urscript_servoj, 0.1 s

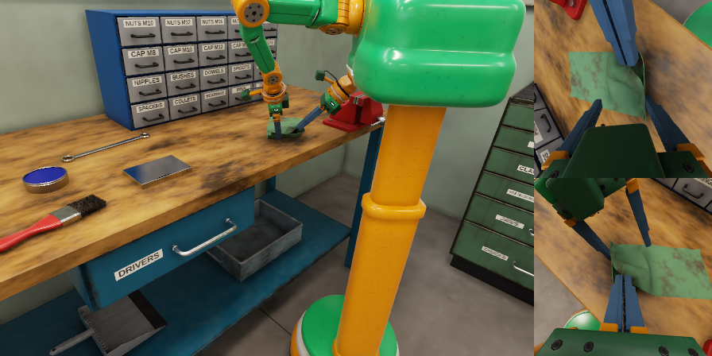R joints 40 -9 -97 95 -159 59 26, 201 225 928, 14 65 -74, 99 -14 6, 2. L joints 68 116 -133 133 -5 -14 -8, 214 299 919, 52 -15 -84, -85 -8 -51, 72. Torso joints 900. Camera -830 361 1293, 88 -3 -48, -1 -100 4
servoj([0.7044, -0.1540, -1.6975, 1.6613, -2.7792, 1.0232, 0.4519]) # right
rq_move(249) # right
servoj([1.1788, 2.0308, -2.3197, 2.3206, -0.0932, -0.2437, -0.1406]) # left
rq_move(25) # left
set_torso([0.900])

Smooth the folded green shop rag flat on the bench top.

rq_move(255) # right
servoj([1.1574, 2.0197, -2.2989, 2.3217, -0.0783, -0.2513, -0.1407]) # left
